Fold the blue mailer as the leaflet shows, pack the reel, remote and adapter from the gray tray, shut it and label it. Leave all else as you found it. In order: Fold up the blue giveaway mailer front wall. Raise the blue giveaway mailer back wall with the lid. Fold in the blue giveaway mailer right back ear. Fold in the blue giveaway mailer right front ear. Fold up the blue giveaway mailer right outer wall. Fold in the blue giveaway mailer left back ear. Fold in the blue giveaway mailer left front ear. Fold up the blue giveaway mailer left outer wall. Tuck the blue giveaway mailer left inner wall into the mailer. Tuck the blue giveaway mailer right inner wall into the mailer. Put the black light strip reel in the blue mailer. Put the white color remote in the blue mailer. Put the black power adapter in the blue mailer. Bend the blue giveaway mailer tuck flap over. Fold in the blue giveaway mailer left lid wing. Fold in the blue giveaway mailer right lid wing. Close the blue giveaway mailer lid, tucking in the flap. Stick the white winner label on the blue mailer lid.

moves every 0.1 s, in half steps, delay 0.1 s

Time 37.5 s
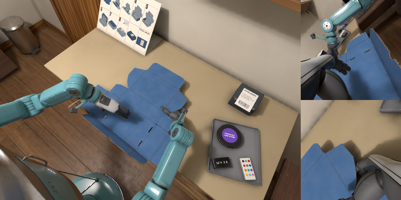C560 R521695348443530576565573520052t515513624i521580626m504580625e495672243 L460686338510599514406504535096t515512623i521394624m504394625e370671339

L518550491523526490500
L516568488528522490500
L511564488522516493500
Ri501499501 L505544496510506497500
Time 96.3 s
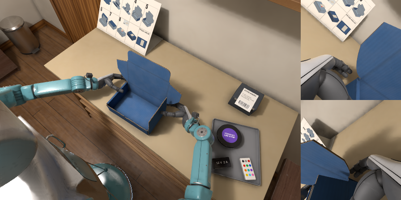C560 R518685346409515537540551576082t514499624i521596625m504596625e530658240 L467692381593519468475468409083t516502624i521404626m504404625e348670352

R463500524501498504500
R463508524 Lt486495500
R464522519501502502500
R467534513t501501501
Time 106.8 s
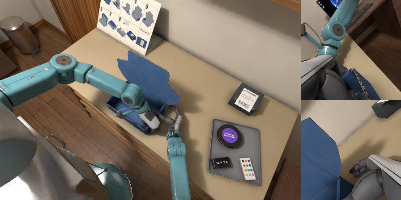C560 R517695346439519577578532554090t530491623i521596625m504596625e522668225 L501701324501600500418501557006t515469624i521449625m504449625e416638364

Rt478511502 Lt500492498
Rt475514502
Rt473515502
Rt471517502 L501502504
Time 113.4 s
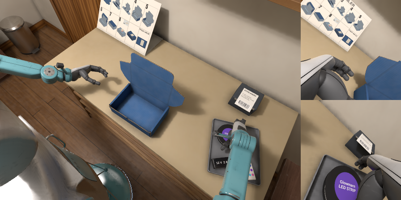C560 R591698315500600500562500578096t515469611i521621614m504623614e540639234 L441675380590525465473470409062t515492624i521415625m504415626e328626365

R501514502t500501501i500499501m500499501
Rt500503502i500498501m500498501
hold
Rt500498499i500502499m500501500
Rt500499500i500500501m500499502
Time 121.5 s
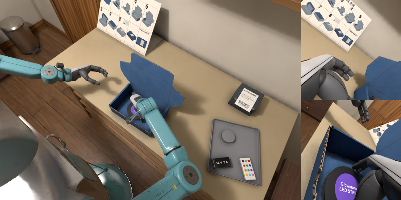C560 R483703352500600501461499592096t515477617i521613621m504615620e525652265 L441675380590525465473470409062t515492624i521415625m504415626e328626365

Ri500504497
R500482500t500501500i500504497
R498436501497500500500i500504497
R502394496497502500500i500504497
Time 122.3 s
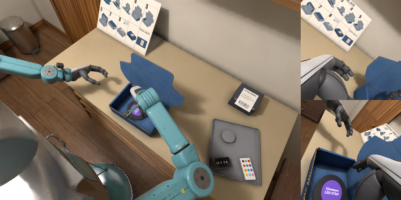C560 R491676342500600501473499596096t515479618i521614621m504615620e533642259 L441675380590525465473470409062t515492624i521415625m504415626e328626365

R593488418498530501500
R598494421500530500500
R598498424500530500500i500504497
R599498426497530500500
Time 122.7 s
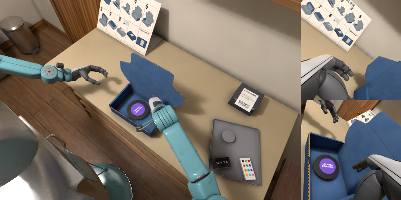C560 R512674325500600501495499600096t515479618i521614621m504615620e540638236 L441675380590525465473470409062t515492624i521415625m504415626e328626365

R601500427497532500500
R599502429500534500500
R602504429500538500500
R603504430500540500500
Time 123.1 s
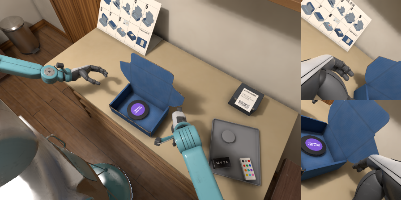C560 R534675310500600501522499598096t515479618i521614621m504615620e540632216 L441675380590525465473470409062t515492624i521415625m504415626e328626365

R605506436499544498500
R608508442499546498500
R607508445500550500500e490478462
R610510448502554499500e493482475
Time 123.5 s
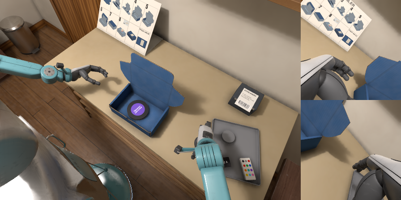C560 R554676299500600501550500587096t515479618i521614621m504615620e538627205 L441675380590525465473470409062t515492624i521415625m504415626e328626365

R611512450500558497500e496488485
R609514451499560498500
R609516457499562498500
R607520461500562497500
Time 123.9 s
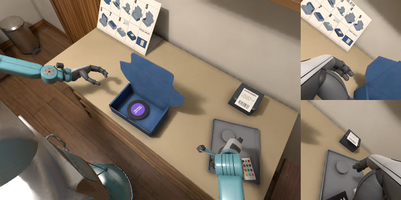C560 R577679289501600500582499557096t515479618i521614621m504615620e538626204 L441675380590525465473470409062t515492624i521415625m504415626e328626365

R605522465500562497500
R600522469502562499500
R600522471502564499500
R585518475499554498500
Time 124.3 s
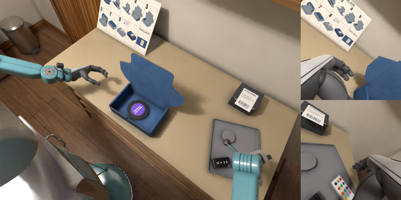C560 R599684282501600501599499515096t515479618i521614621m504615620e540631212 L441675380590525465473470409062t515492624i521415625m504415626e328626365

R546510487499528498500
R512502498499508498500
hold
hold
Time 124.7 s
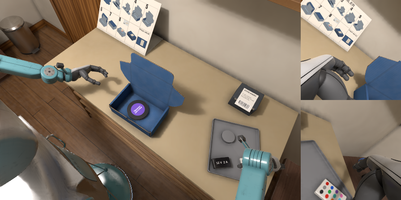C560 R605685280501600500600499502096t515479618i521614621m504615620e540633217 L441675380590525465473470409062t515492624i521415625m504415626e328626365

R500502503
Rt500500501i500497501m500499501
R493508511t500506504i500485505m500494504
R487514523t500510506i501482504m500489505
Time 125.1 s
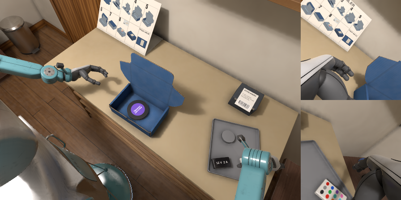C560 R604686281502600500600498502096t515482620i520602626m504612622e540633218 L441675380590525465473470409062t515492624i521415625m504415626e328626365

R486522527i501487501m500488504
R487526526t500511503i500493499m500489502
R489532519t500512502i500499499m500490501
R493536511t500508501i500499500m500494500
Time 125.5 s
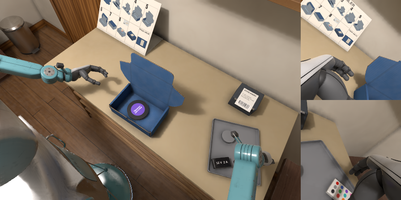C560 R602691286502600500600498502086t515494624i521592625m504599625e540636221 L441675380590525465473470409062t515492624i521415625m504415626e328626365

R497538505t500505500m500495500e498508507
R500538503t500504500m500495500
R501532502t500501500i500499500m500499500
R499528498t500507501i500495500m500498500
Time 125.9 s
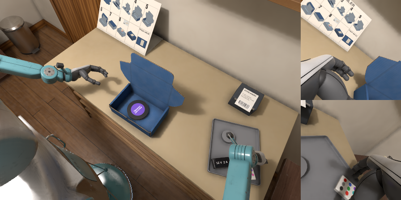C560 R602699287501600500600499502077t515500625i521591625m504593625e539639223 L441675380590525465473470409062t515492624i521415625m504415626e328626365

R500524497t500499500i500499500m500499500
R500524497t500507500i500496500m500497500
R500518500t500499499i500503500m500499500
hold
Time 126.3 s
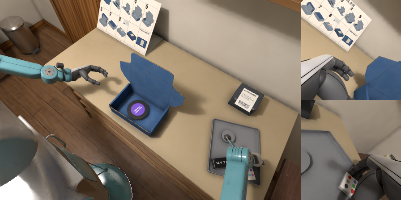C560 R602703286502600500600498502072t515503625i521588625m504591625e539640224 L441675380590525465473470409062t515492624i521415625m504415626e328626365

hold
Rt500502500i500498500m500498500
Rt500508500i500492500m500493500
Rt500513500i500488500m500488500
Rt501513500i500488500m500488500
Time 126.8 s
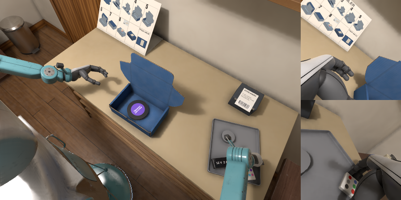C560 R602703286501600500600499502067t514505624i521586625m504587625e539640224 L441675380590525465473470409062t515492624i521415625m504415626e328626365

Rt501513500i500488500m500488500
R504504499t501511500i500488500m500488500
R507504499t500511500i500488500m500488500
R509504498t500498500i500494500m500501500
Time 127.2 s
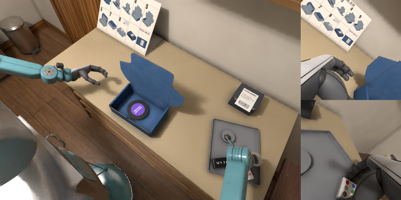C560 R602703286501600500600499502042t515514625i521569626m504572626e539640224 L441675380590525465473470409062t515492624i521415625m504415626e328626365

R509504498t500503499i500499499m500499499
R510504500t500513498i500496498m500498498
R510502500t501522497i499492497m500494498
R507492499t501522497i499489497m500493498
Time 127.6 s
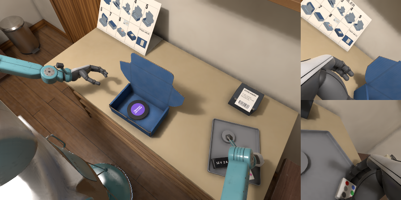C560 R604703286501600500600499502041t515514624i521569625m504572625e539640225 L441675380590525465473470409062t515492624i521415625m504415626e328626365

R504478499i499488497m500492498
R498440501i500487497
R490400503502496499500
R458398511502480499500t501521496
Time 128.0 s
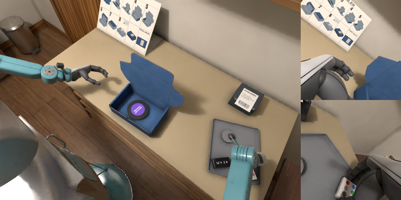C560 R604694286502600500600498502040t515515624i521569625m504571625e540636222 L441675380590525465473470409062t515492624i521415625m504415626e328626365

R421424520500462500500
R398452525498452501500e497468448
R392466528498448501500
R387476531498448501500
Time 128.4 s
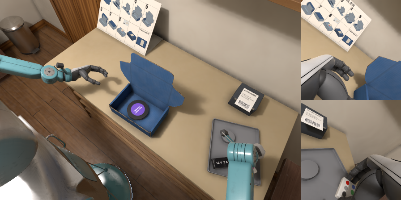C560 R587679291503600501596497529040t515515624i521569625m504571625e540630211 L441675380590525465473470409062t515492624i521415625m504415626e328626365

R385480535500448503500
R383484540500448503500
R381488544500448503500
R381494546500450503500
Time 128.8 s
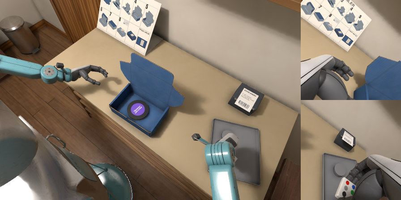C560 R563675298502600501578498563040t515515624i521569625m504571625e539629209 L441675380590525465473470409062t515492624i521415625m504415626e328626365

R382496551501454502500
R383496555501460502500e509514547
R385496561498466501500
R386496565498472501500
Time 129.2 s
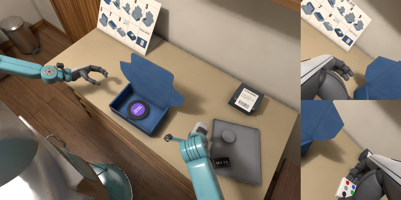C560 R538674309502600502555498584039t515515624i521569625m504571625e541632218 L441675380590525465473470409062t515492624i521415625m504415626e328626365

R388498569501476502500
R393500568501480502500
R394502566501482502500
R395504571500484500500e478524610
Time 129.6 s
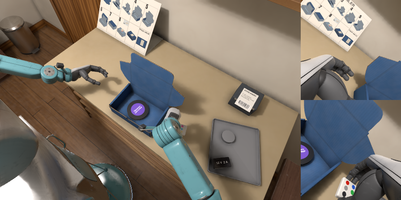C560 R512674325501600502538498592039t515515624i521569625m504571625e539640239 L441675380590525465473470409062t515492624i521415625m504415626e328626365

R397506577500484500500e469518615
R400510580500486500500e459518612
R403514580501490502500e450518607
R408516584501492502500e441514603
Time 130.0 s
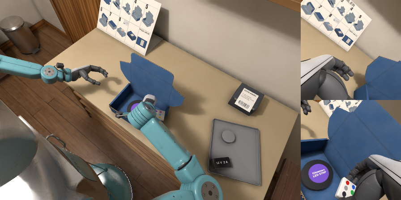C560 R493675339500600502530498595039t515515624i521569625m504571625e531643263 L441675380590525465473470409062t515492624i521415625m504415626e328626365

R411516584500494500500e434510596
R439512559502496499500
R475504523
hold
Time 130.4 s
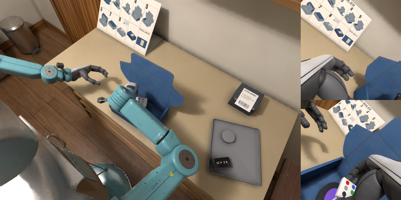C560 R477678353501600501526499597039t515516624i521569625m504571625e521645277 L441675380590525465473470409062t515492624i521415625m504415626e328626365

R503500500501500502500
R501500502
hold
R499518498
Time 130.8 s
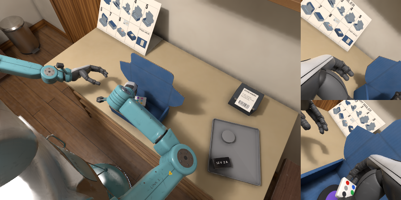C560 R477678353500600502526498597039t515515624i521569625m504571625e521645276 L441675380590525465473470409062t515492624i521415625m504415626e328626365

R497542500
R497556500
R498558501
R500556500
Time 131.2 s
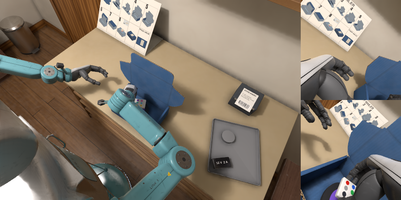C560 R477687353500600502526498597039t515515624i521569625m504571625e519650274 L441675380590525465473470409062t515492624i521415625m504415626e328626365

R500554497
R502542499e497514492
R500526500e498506497
R498516501e497504500
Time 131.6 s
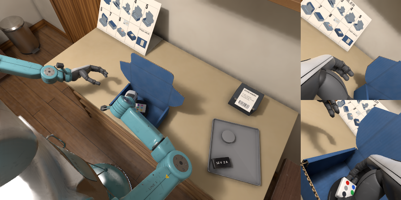C560 R477697353500600502526498597039t515515624i521569625m504571625e519654273 L441675380590525465473470409062t515492624i521415625m504415626e328626365

R498516501t500521496m501492498
hold
R500504500
hold
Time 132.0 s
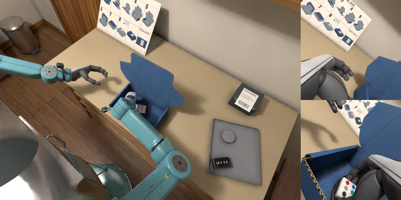C560 R477699353500600502526498597039t515516624i521569625m504571625e518655272 L441675380590525465473470409062t515492624i521415625m504415626e328626365

hold
Rt500512499i499493499m500495499
Rt500502500i500499500m500499500
Rt500499500i500501500m500501500
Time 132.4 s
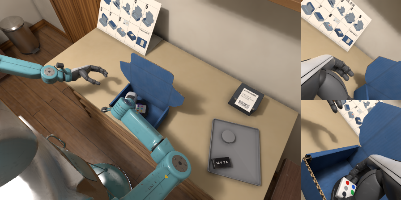C560 R477699353500600502526498597043t515514624i521570626m504573626e518655272 L441675380590525465473470409062t515492624i521415625m504415626e328626365

Rt500499500i500501500m500501500
Rt500498500i500502500m500502500
Rt500498500i500502500m500502500
Rt500493500i500511500m500509500
Rt501493500
Rt501493500
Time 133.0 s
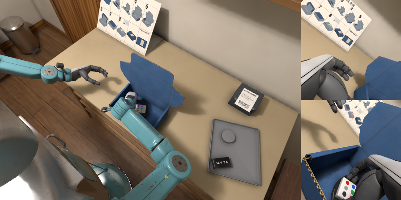C560 R477700353500600502526498597056t515509624i521579626m504581626e518655272 L441675380590525465473470409062t515492624i521415625m504415626e328626365

hold
hold
Rt500501500
R502482499t500504500i500499499m500499499
R503436500t500512500i500494499m500496499
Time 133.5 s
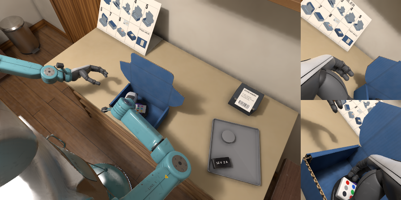C560 R477698353500600502526498597060t515507624i521581625m504582625e518654272 L441675380590525465473470409062t515492624i521415625m504415626e328626365

R508398494t501519499i500489499m500494499
R518392471t500501500i500503500m500501500e534450498
R534414447499498498500e548456470
R563448429497496500500e559470433
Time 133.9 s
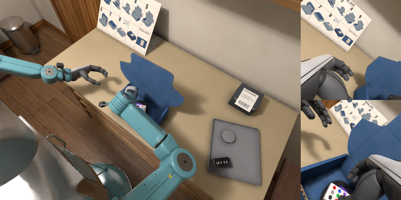C560 R479680349500600503526497597047t516517624i521578625m504579625e525645271 L441675380590525465473470409062t515492624i521415625m504415626e328626365

R583476421498496501500e562480402
R594494422498496501500
R597498425498496501500
R599500431498496501500
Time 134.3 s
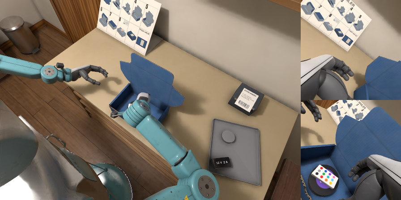C560 R500675332500600502522498597056t515511624i521582625m504582625e537641248 L441675380590525465473470409062t515492624i521415625m504415626e328626365

R600498433499496498500
R599500431499496498500
R598498430500494500500
R600498430498494501500
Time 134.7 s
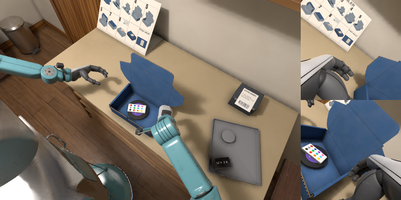C560 R520675317500600502519498598056t515511624i521582625m504582625e541635224 L441675380590525465473470409062t515492624i521415625m504415626e328626365

R603500436498494501500
R603504440500492500500
R605510442499490498500
R606514441497488500500
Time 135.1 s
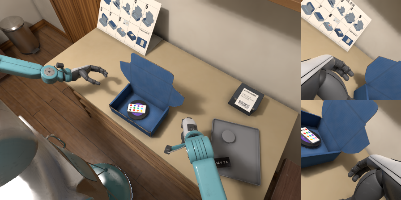C560 R540675305500600502514498599056t515511624i521582625m504582625e539628207 L441675380590525465473470409062t515492624i521415625m504415626e328626365

R609518444497486500500
R610522448499484498500
R608528450499482498500e502500506
R609530451500482500500e507510522
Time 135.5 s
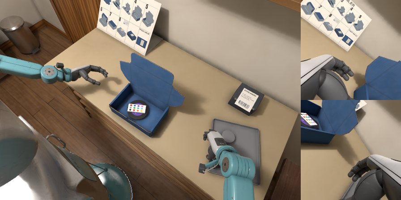C560 R563679294500600500503500600056t515511624i521582625m504582625e538626204 L441675380590525465473470409062t515492624i521415625m504415626e328626365

R594526461500484500500e508514529
R551516480
R515504493
hold
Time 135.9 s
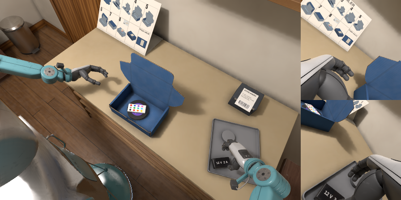C560 R578683287499600500495500600056t515511624i521582625m504582625e539628208 L441675380590525465473470409062t515492624i521415625m504415626e328626365

R500500500
R500510500499500498500t500496500i500504500m500505500
R502534499499498498500t500495500i500505500m500506500
R501554494500496500500
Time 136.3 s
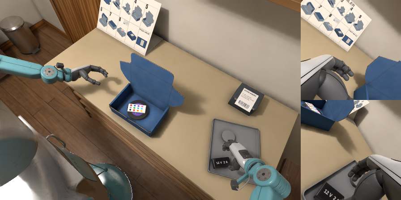C560 R578685287500600500494500600060t515509624i521585625m504584625e539629208 L441675380590525465473470409062t515492624i521415625m504415626e328626365

R502564493500496500500
R503558495
R502542496
R499528498
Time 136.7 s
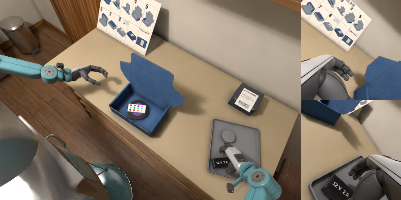C560 R579697286500600500492500600066t515507624i521587625m504587625e538633210 L441675380590525465473470409062t515492624i521415625m504415626e328626365

R500524497
R502520499
R500510500
hold
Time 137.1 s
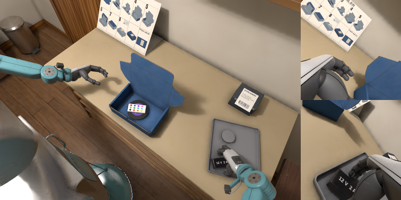C560 R579702286500600500492500600066t515507624i521587625m504587625e538635211 L441675380590525465473470409062t515492624i521415625m504415626e328626365

hold
Rt500502500i500497500m500498500
Rt500508500i500491500m500493500
Rt500513500i500487500m500488500
Rt500512500i500487500m500488500
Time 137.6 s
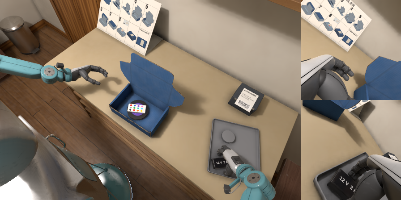C560 R579702286500600500492500600056t515511624i521581625m504583625e538635211 L441675380590525465473470409062t515492624i521415625m504415626e328626365

Rt500510500i500488500m500488500
Rt500509500i500499500m500489500
Rt500500499i499500500m500498500
Rt501508498i500495499m500500499
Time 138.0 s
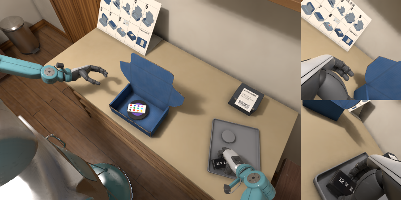C560 R579702286500600500492500600039t515519625i521573625m504572626e538635211 L441675380590525465473470409062t515492624i521415625m504415626e328626365

Rt501516496i500490498m500497498
R499500498t501520496i500488497m500495498
Rt501518496
R500492497t501519496i499487497m500493498
